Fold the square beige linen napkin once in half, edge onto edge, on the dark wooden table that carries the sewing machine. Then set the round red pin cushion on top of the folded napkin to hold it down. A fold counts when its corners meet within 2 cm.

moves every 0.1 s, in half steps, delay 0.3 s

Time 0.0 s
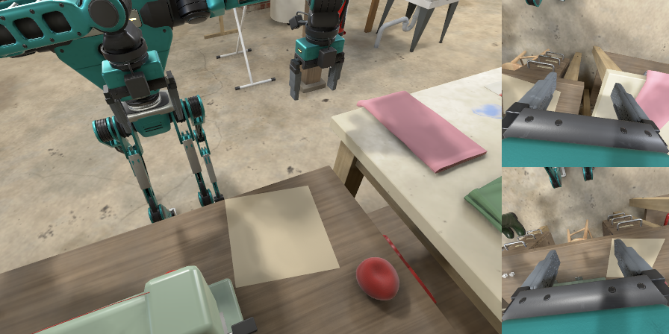C549 R446587361500600500594500534094e373540352 L534599399500600500594500534094e531555472

hold
R500504500 L500504500
R500516500e500516500 L500516500e500516500
R500530500e500532500 L500530500e500532500
R500542500e500542500 L500544500e500542500
R500552500e498546499 L500552500e500544500
R500552500e498546499 L500550500e500544500
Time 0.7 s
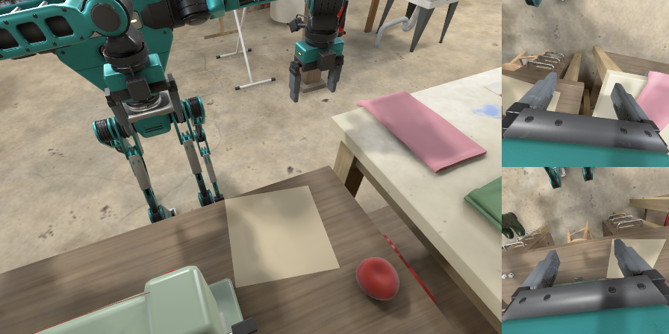C549 R446589361500600500594500534094e373541352 L534602399500600500594500534094e531556472

R500542500e500542500 L500542500e500542500
R500540500e500542500 L500540500e500542500
R500542500e500542500 L500542500e500542500
R500544500e500542500 L500542500e500542500
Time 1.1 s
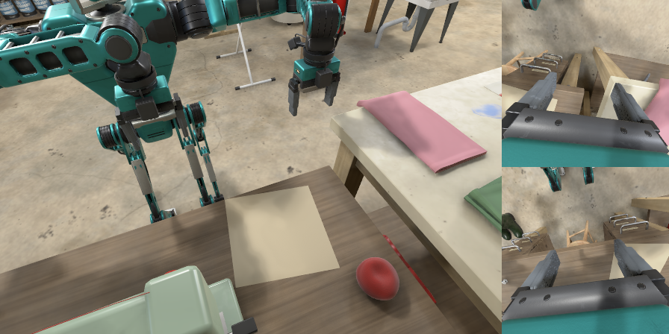C549 R446600361500600500594500534094e373551351 L534612399500600500594500534094e531566472

R500542500e500542500 L500542500e500542500
R500540500e500542500 L500542500e500542500
R500534500e500538500 L500536500e500540500
R500522500e500530503 L500522500e501534498
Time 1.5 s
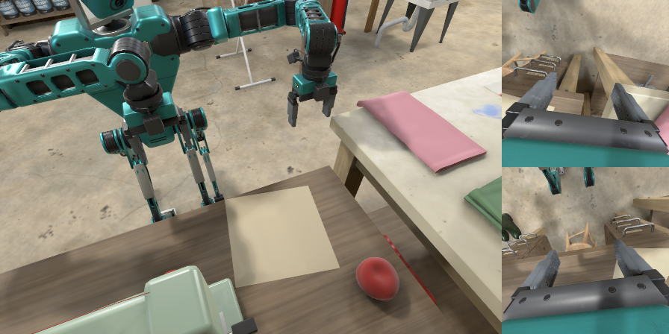C549 R446610361500600500594500534094e373560351 L534622399500600500594500534094e531575472

hold
hold
hold
hold
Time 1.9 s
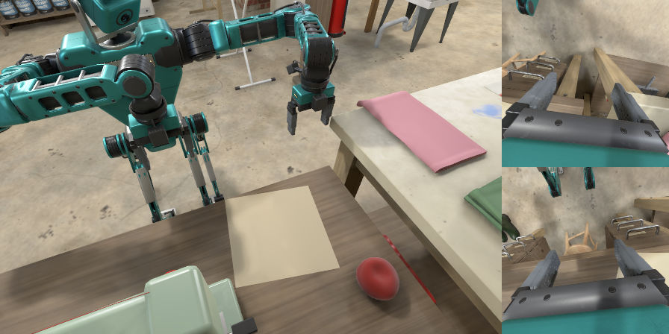C549 R446616361500600500594500534094e373568352 L534628399500600500594500534094e531584472

hold
R511506496501514498495 L497500488500514500495
R522508492503530500491 L495502473500530500491
R525510491503536500500 L495502468500536500500
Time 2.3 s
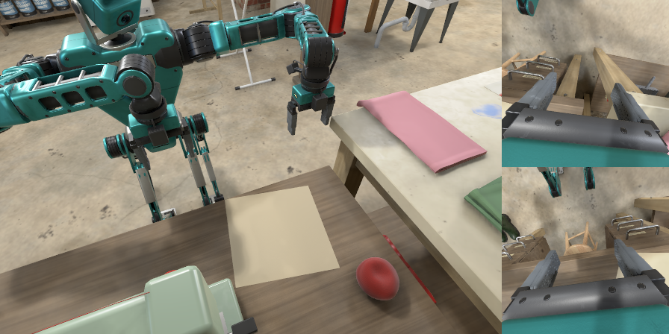C549 R446616361500600500594500534094e373569352 L534628399500600500594500534094e531584472

R525510491502536497495 L495502468500536500487
R523510490502534497500 L494500469500536500500
R523510490504534498495 L494500469500534500495
R525508491504536498500 L495500468500534500500
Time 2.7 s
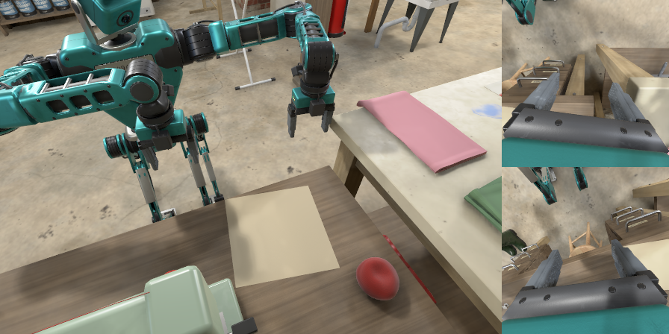C549 R450617359501600502599499514081e376569353 L533628394500600500599500514081e532582468

R525508491502536497496 L495500468500536500496
R525510491502534497500 L494502469500536500500
R525510491501534498495 L495502471498534499495e497486475
R525508491501536498500 L495502468498534499500
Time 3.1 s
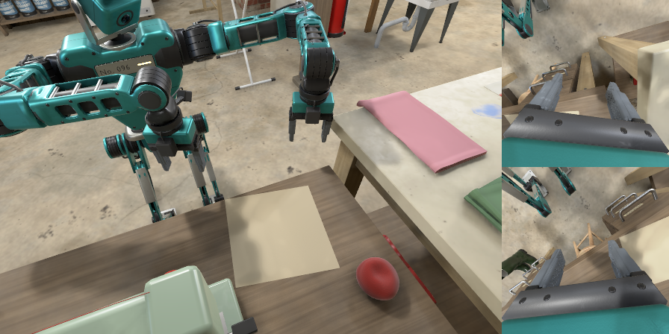C549 R455619357503600504599497486072e380570354 L532628387500600501599500487072e532579461

R525508491502536497495 L494500469500534500495
R526510490504534498500 L494500469499536502500
R526510490504534498496 L495500468499536502496
R525508491502534497500 L495502471500534500500
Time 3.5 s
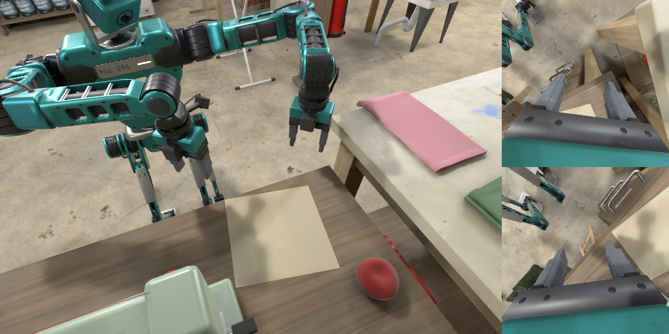C549 R461621355506600504592496460062e384571355 L530628380500600500592500461062e531577454

R523508490502534497495 L494500469500534500495
R525508491502534497500 L494500469500536500500
R525510491504536498496 L495502468500536500496e491490470
R525510491503536500500 L496502469498534499500
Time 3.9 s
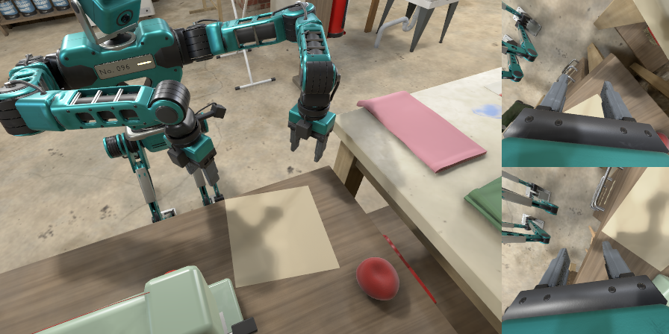C549 R466623353509599505578496438053e388573357 L529628373500600500578500438053e530576448

R524508489501534498495 L495500471498534499495
R526508490502534497500 L494500469500534500500
R523510490502536497495 L494500469500534500495
R525510491502536497500 L495500468500536500500
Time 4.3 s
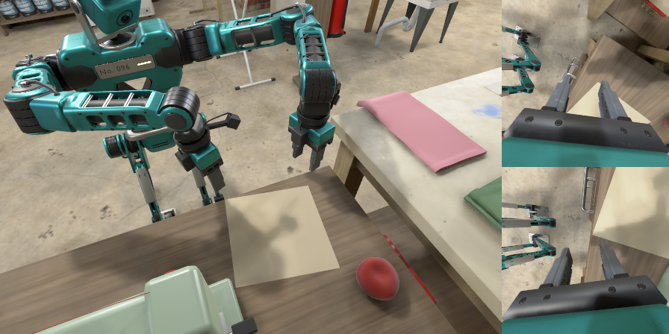C549 R472625351511599505559498419044e392574359 L528629366500600500559500419044e528574441

R525508491502534497496 L495500468500536500496
R524508489503534500500 L494502469500536500500
R523508490503532500500 L494502472498532499500
R514506496501520498500 L498502483498520499500
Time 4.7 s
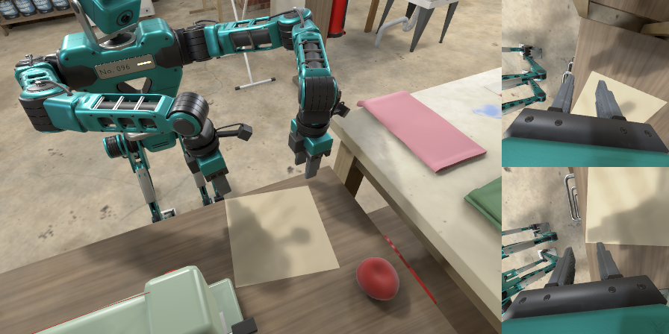C549 R477627349514599504535498406035e397576362 L527629359500600500534501406035e526574434

R504502498
L500498500
hold
hold
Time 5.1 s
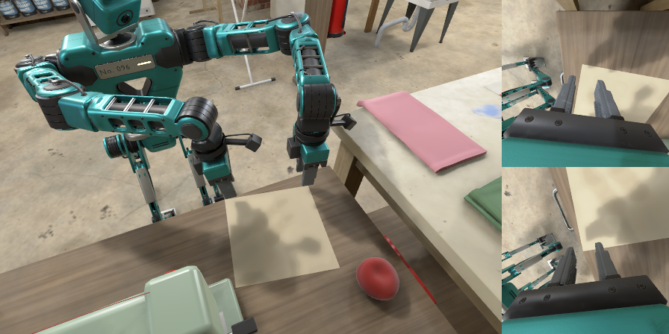C549 R481628347515599503516500401034e401578366 L526629355500600500516500401034e524575428

hold
R501528498 L500530500e501506498
R501556498 L500558500500498500500e503514500
R498558499 L500560500
R498542499 L499542502
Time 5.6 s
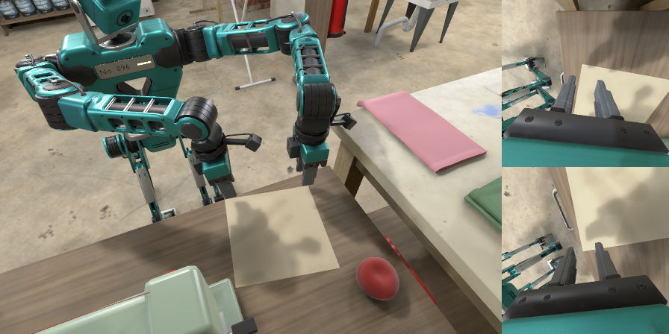C549 R481628347515599502517500401034e401578366 L526629355500600500516500401034e524575429

R500522500 L499522502
R502508501 L500508500
hold
hold
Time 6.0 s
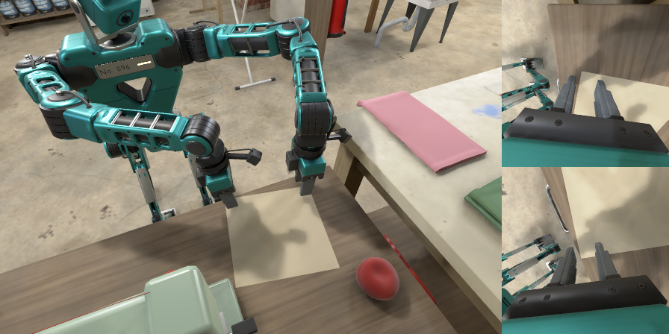C549 R481639347515599502517500401034e401583364 L525640355500600500517500401034e525578428

hold
R500502500 L500502500
L500504500
R500504500 L500506500
L500506500
R500502500 L500506500
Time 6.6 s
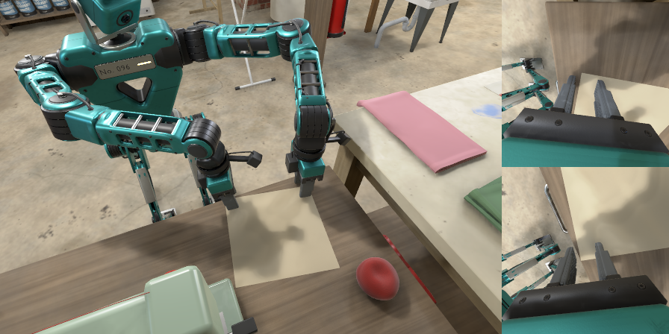C549 R481640347516599502517500401034e401584364 L525641355500600500517500401034e525579428

R500504500
L500504500
L500506500
R501502498
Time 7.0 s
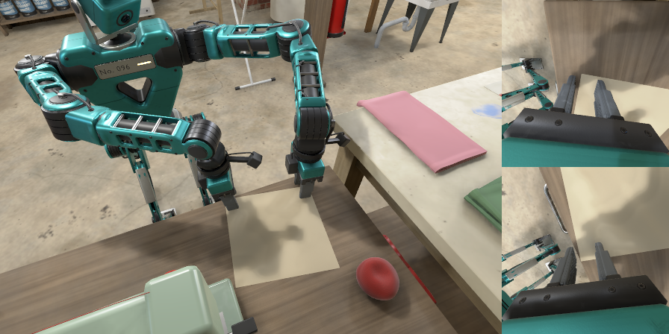C549 R481641347515599502517500401034e401584364 L525642355500600500517500401034e525579428

R501504498500502500483 L500508500502500501483
hold
hold
hold
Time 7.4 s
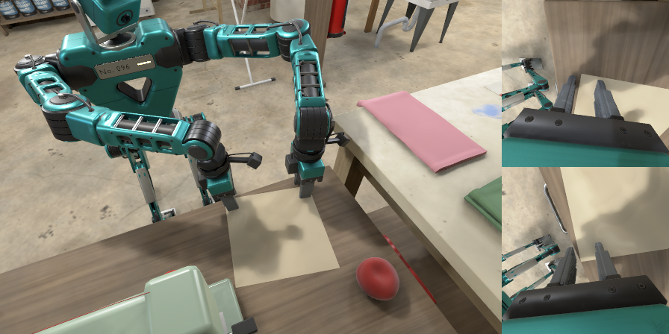C549 R481641347516599502517500401034e401584364 L525642355500600500517500401034e525579428

R502504501502498501497
R502504501502498501491
R502506501500500500500
R500506500500500500510
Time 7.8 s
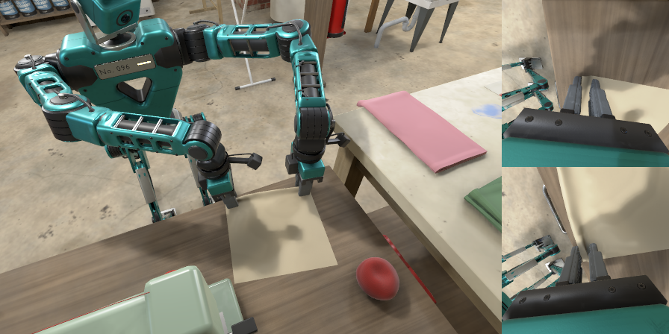C549 R481641347516599502516500401018e401584364 L525642354500600499517499401017e525579428

hold
hold
hold
hold
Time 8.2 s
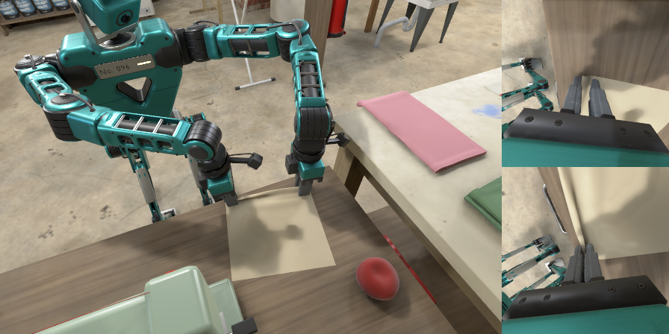C549 R481641347515599502517500401007e401585365 L525642354500600499517499401017e525579428

R501506498
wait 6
R501508498
L500510503
R500506500
L500508503
hold
hold
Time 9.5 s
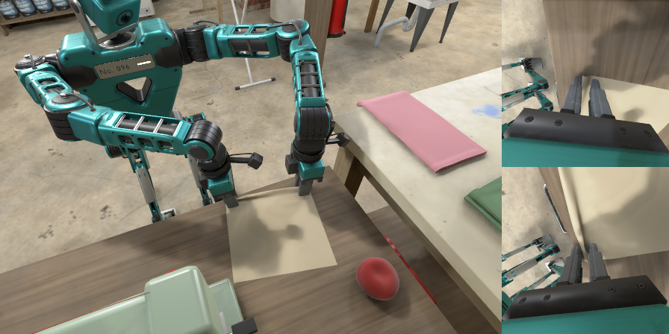C549 R481641347515599502517500401017e402585365 L525642354500600499517499401017e525579428

R501508498
hold
R500506500
L502510501
hold
hold
R501508498 L500508503
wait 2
L502508501
R500506500
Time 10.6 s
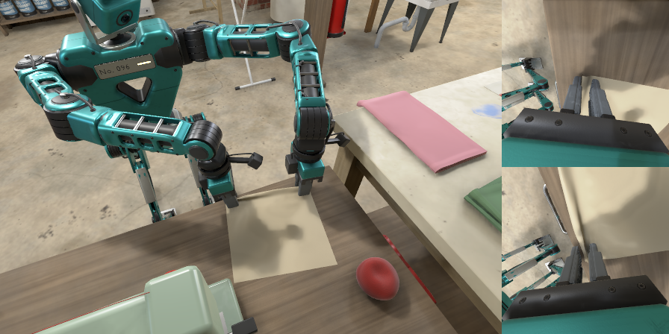C549 R481641347515599502517500401017e402585365 L525642355500600500517500401017e525579428

hold
L502510501
hold
R501508498 L502508501
R501508498500500500483 L502508501500500500491
L502508501500500500491
R500506500 L502508501502500501491
R500506500503500500500 L500508503503500500495
L500510503
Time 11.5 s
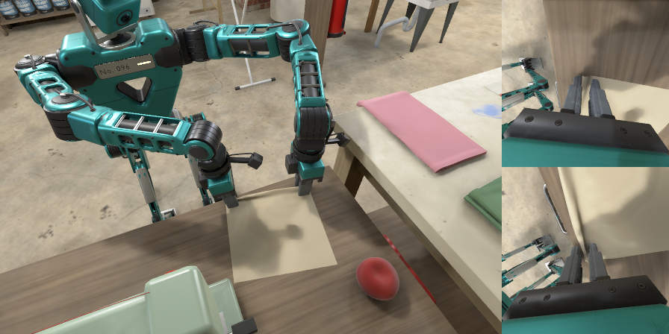C549 R481641347515599502517499401017e402585365 L525642355500600499517499401017e525579428

hold
L502508501502500501500
hold
hold
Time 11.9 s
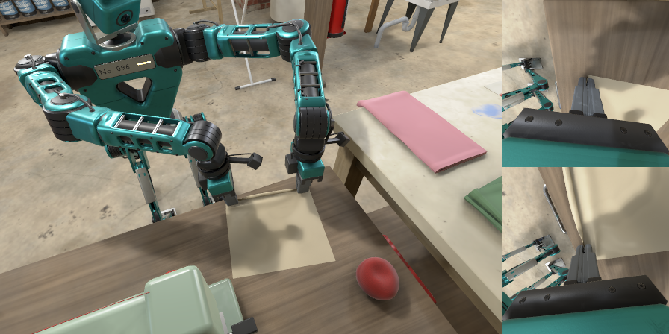C549 R481641347516599502517500401002e401585364 L525642355500600499517499401002e525579428

hold
L502510501
hold
hold
L502508501
R502508501
hold
hold
R500506500
L502510501
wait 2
L502508501
R502508501
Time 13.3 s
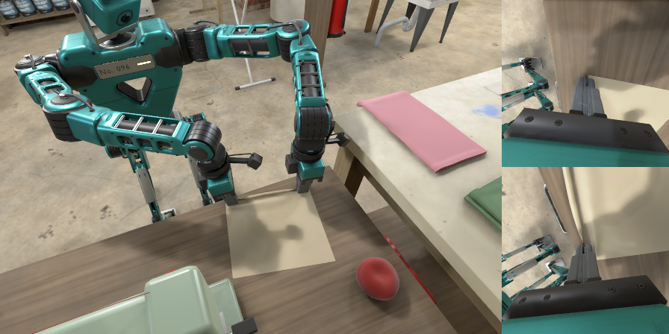C549 R481641347516599503516500401002e401585364 L525642355500600499517499401002e525580428

hold
hold
R500506500
L502510501
hold
hold
R502508501 L502508501
hold
hold
R500506500
L502510501
hold
L502508501
R502508501
hold
hold
R500506500 L502510501
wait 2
L502508501
R502508501
hold
R500506500
hold
L502510501
hold
R502508501 L502508501
hold
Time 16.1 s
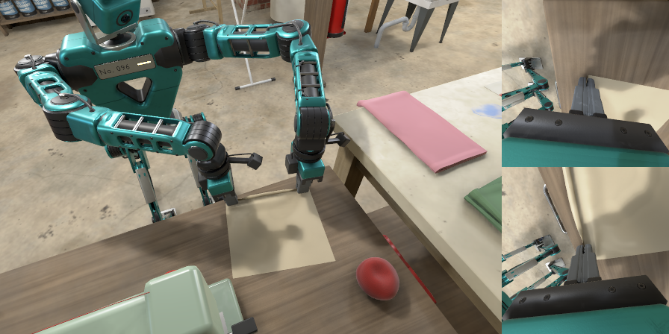C549 R481641347516599503516500401002e401585364 L525642355500600499517499401002e525580428

hold
R500490510 L500492510
R498472519 L498474519
R495452522 L495452522
R495444522 L495444522
R497444520 L497444520
R497444520 L497442520
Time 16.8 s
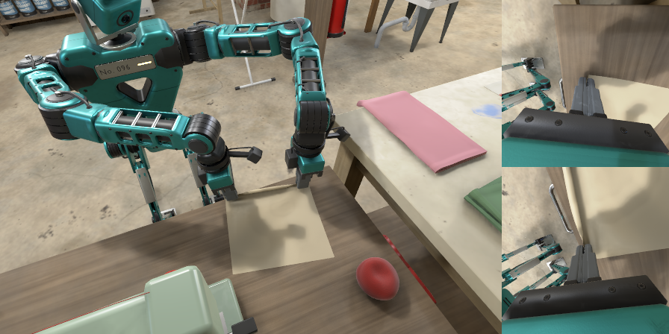C549 R481637350515599503517500401002e400583364 L525638357500600500517500401002e526579430

R496446518 L498444519
R498454516 L498454516e499478512
R500472510 L498474509
hold
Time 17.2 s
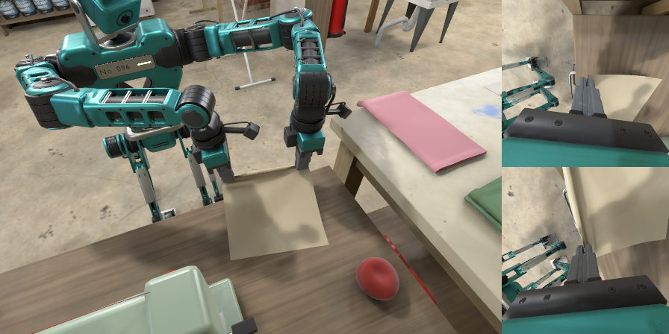C549 R480625354516599503517500401002e399576364 L524625362500600500517500401002e527575435

R501500498
hold
hold
L500500500
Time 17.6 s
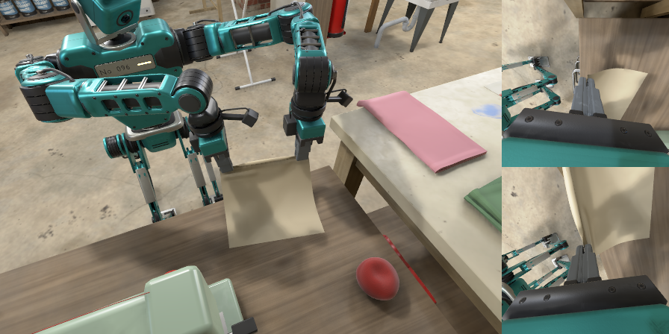C549 R480620356515599503517500401002e399572365 L524621363500600500517500401002e527572437

hold
hold
hold
hold
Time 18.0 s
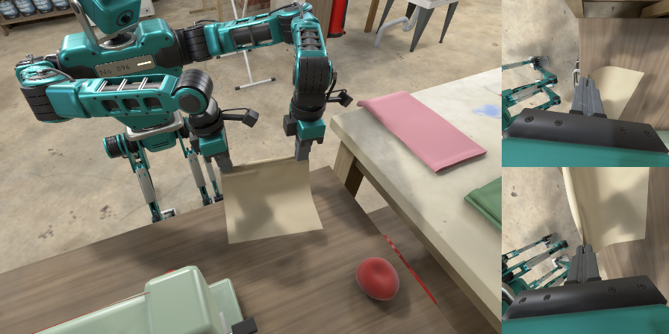C549 R480620356515599503517500401002e399572365 L524621363500600500517500401002e527572437

hold
R503502474495502496500 L504500472
R506504447489502494500 L506500447498502499500
R508508432486502492500 L506506434
R510512432485502490500 L509510433497502498500
R510518432483504489500 L509516433
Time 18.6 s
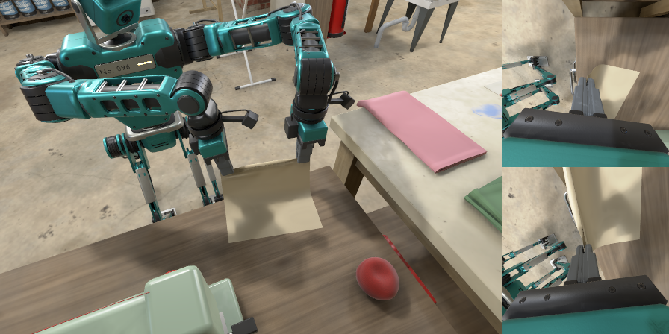C549 R480620352517599500516497401002e398572365 L525620359500600500517500401002e526572435

R509524433481504488500 L509524433497502498500
R510530436483502489500 L510534439495502496500
R507538442486502492500 L508540445
R508548451486502492500 L508548451
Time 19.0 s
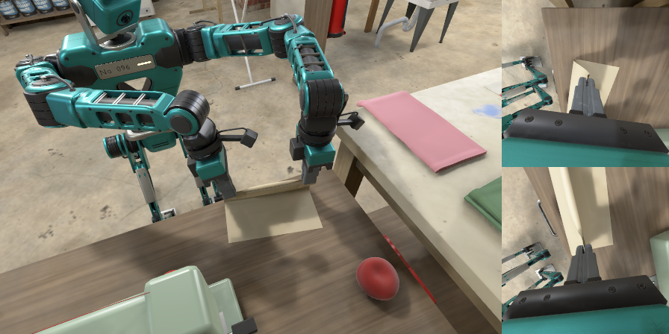C549 R482623337524596488513485402002e399575364 L526623345501600498515498401002e519573421

R506550457489502491500 L506552457497500498500
R505544468 L504548470
R502534481 L504536482
R501520493 L502520491
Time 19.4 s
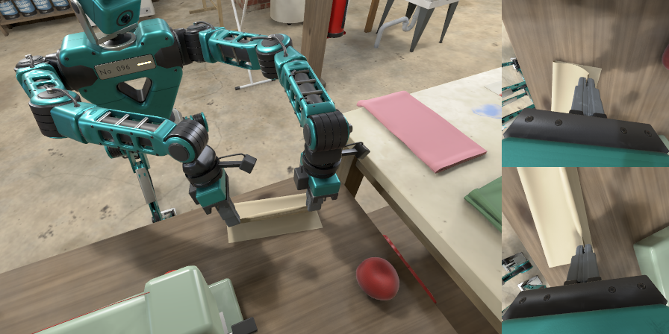C549 R484632325530593478510474404002e398580362 L528633333502600497515496401002e511579408

R500506497497500500532 L501506496500502500532
hold
R500500500500500500500
hold
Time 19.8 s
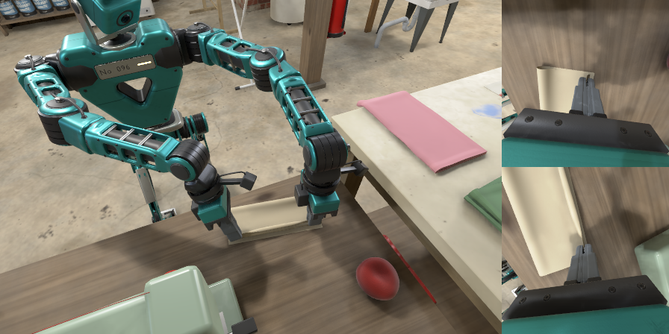C549 R484639321531592477510473404002e399585363 L529639330503600496514496401002e507584403

hold
hold
hold
hold
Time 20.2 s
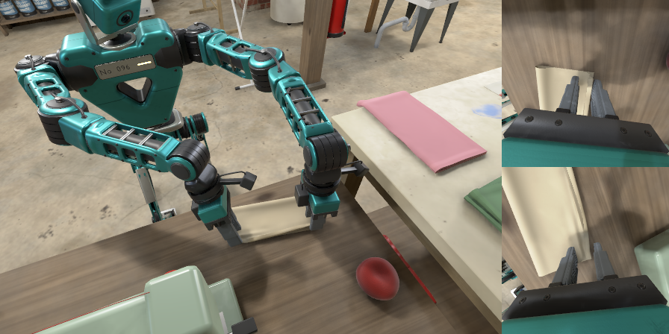C549 R484639321531592476510472404034e399585363 L529639330502600496514496401029e506584403

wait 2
R500466500 L501466498498506493500e504474508
R493434502 L507436495493514487504e510456513
R469418511 L516436487492520481500e500462510
R445426518 L523460477492524478510
R421446522 L520478478490526477500
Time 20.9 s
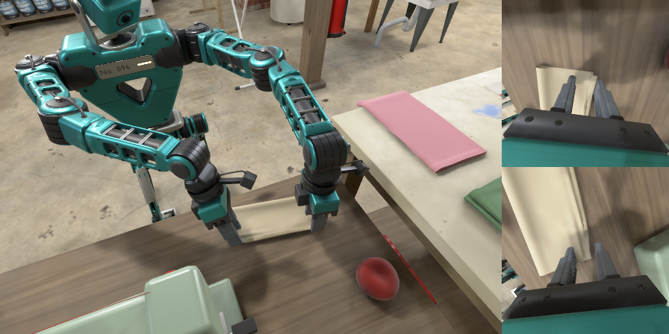C549 R484636321531592477510472404034e399584363 L529637329504600495512495401034e507582403

R407464531 L515488484489526476506
R400472533 L514494486489524476500
R400474533 L513496487489524476506
R403476533 L514498486489526476500
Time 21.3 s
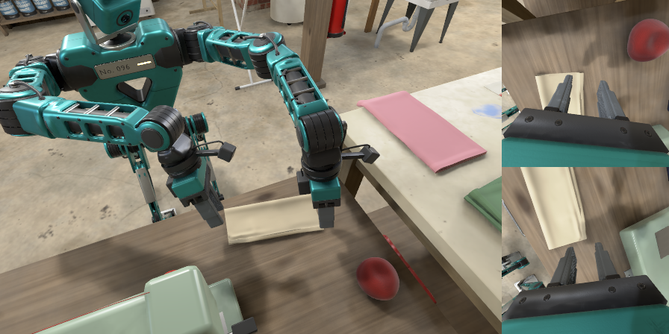C549 R474621325531592476510472405034e385572356 L533626326518597486493487401044e508576405

R407476531e406474497 L515496484489526476507
R421480526e421478504 L516498482491526475500
R440486521 L516498482490526477506
R466494511 L516498480490526477500
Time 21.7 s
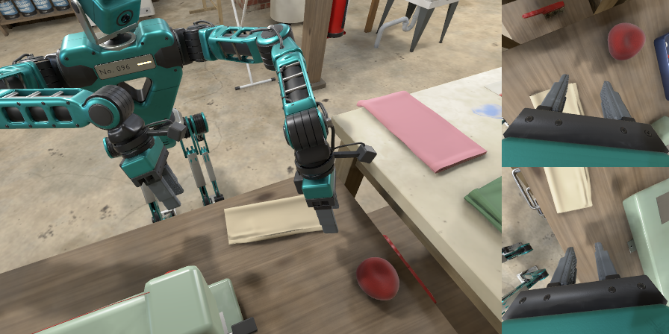C549 R452615332532592476510471405034e361564350 L536625323532591473472482406056e512574411

R488498503 L519498479489524476506
L519498479489524476500e510498513
R500500500 L519498479489526476507e510498513
L517496478489526476500
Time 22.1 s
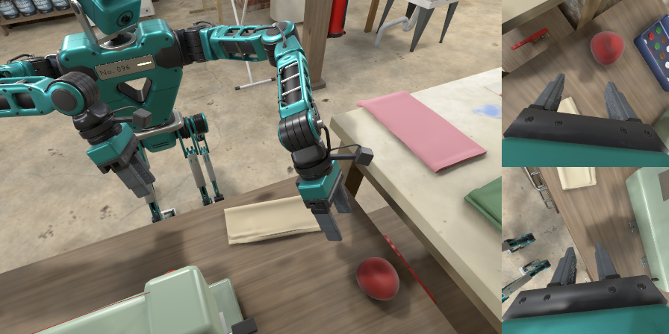C549 R439611336532592476510472405034e348561351 L539625319541582460451483415069e515574414

L516496480490524477506
L516498480490524477500
L515496478489526476506
L515498478489526476500
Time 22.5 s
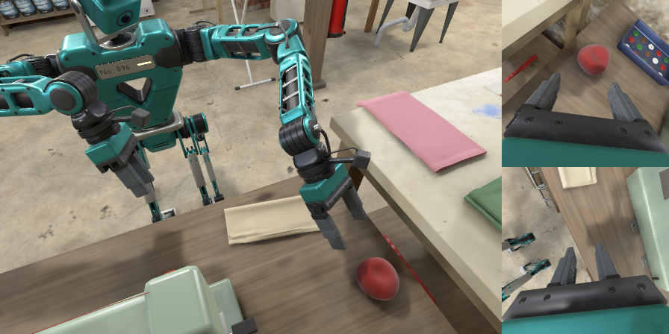C549 R439611337531592476510472404034e348561351 L543624314546569445432487428082e517575417

L515498481490524477500
L509498489496514486500
L502498497498504496500
hold
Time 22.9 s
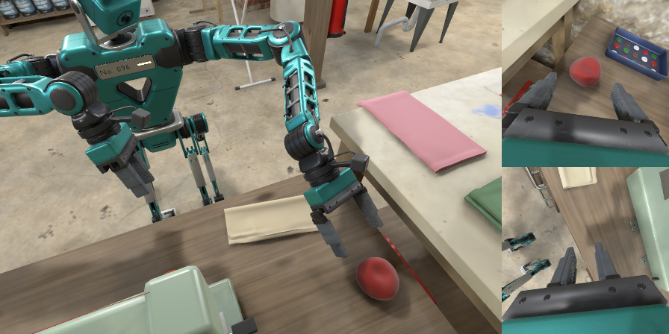C549 R439611337531592476510472404034e348561351 L547623309546556431418496443094e519577419

hold
L508524483500502500500
L517548465
L526560451
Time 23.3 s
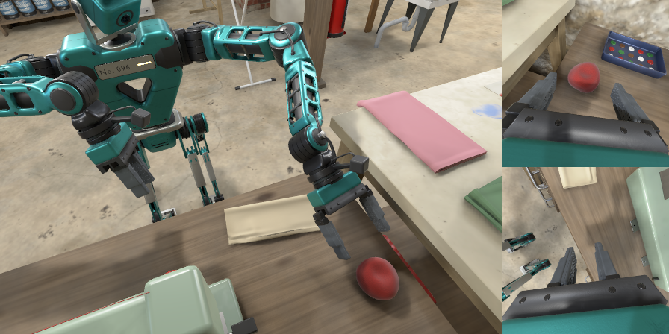C549 R439611337531592476510472404034e348561351 L548623308545551427415500448094e520578420

L531552448
L526540454500500500500
L520526465
L512512481
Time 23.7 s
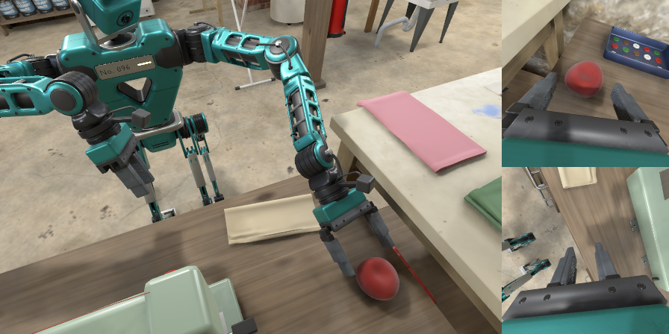C549 R439611337531592476510472404034e348561351 L551631301544552426414500449094e515585412

hold
hold
L500500500500500500464
hold
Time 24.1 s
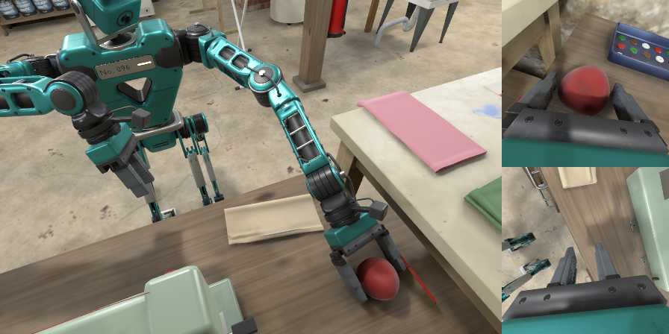C549 R439611337531592476510472404034e348561351 L556638294543552426414500449094e506595402

L500500500
hold
hold
hold
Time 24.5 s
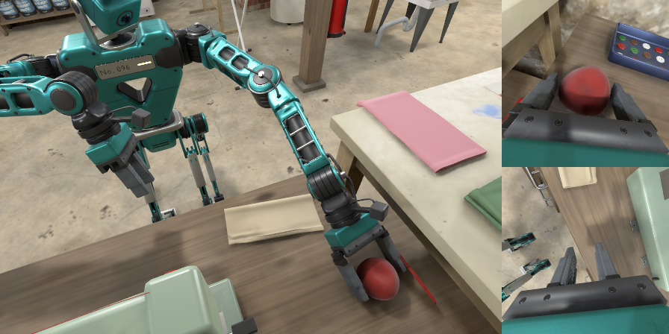C549 R439611337531592476510472404034e348561351 L556638294544552426414500449085e506595402

hold
hold
hold
hold
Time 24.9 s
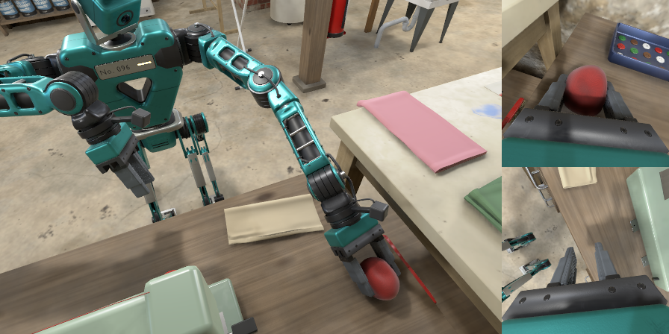C549 R439611337531592476510472404034e348561351 L556638294544552426414500449060e506595402

L490474510
L480450522
L465446538
L447460548e550448562
L435476553e544466563
L425488556e535474556
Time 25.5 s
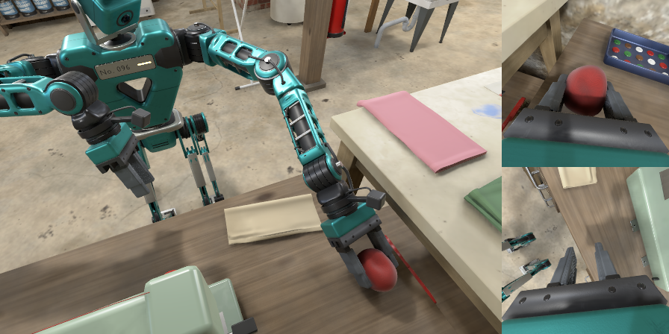C549 R439611337531592476510472404034e348561351 L553631297544551426414500449060e510588406

L421496558
L421500558
L421500558
L421502558
